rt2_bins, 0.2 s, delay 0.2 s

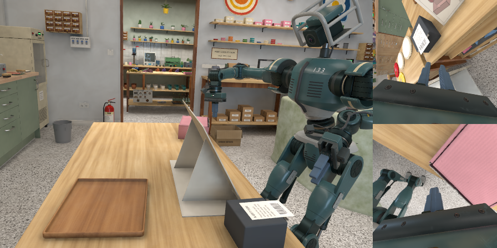R 341 -368 932, 0 10 -99, 44 -89 -9, 0. L 481 399 930, 72 17 -67, -63 -24 -74, 22. Base. Camera 1131 879 1244, -43 -87 -24, -90 43 5

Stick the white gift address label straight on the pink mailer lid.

0 128 128 128 128 128 128 254 141 131 125 143 113 110 194 128 128 128
